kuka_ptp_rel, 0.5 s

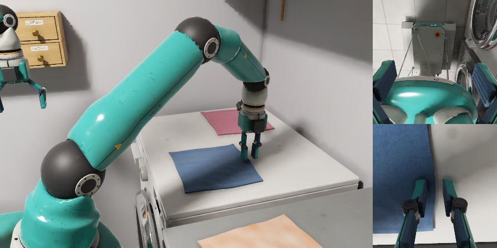R joints 61 30 77 -11 55 -54, 298 -666 27, 0 1 -100, -2 -100 -1, 22. L joints -39 36 87 -16 71 46, 437 -48 190, 0 0 -100, 0 -100 0, 96. Torso joints 531. Camera -460 -264 506, 88 -24 -41, -27 -96 -1

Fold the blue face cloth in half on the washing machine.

R: PTP_REL {A1 0.20, A2 1.17, A3 0.03, A4 -0.09, A5 -1.16, A6 0.07}
L: PTP_REL {A1 -0.05, A2 0.14, A3 -0.19, A4 0.00, A5 0.10, A6 0.04}
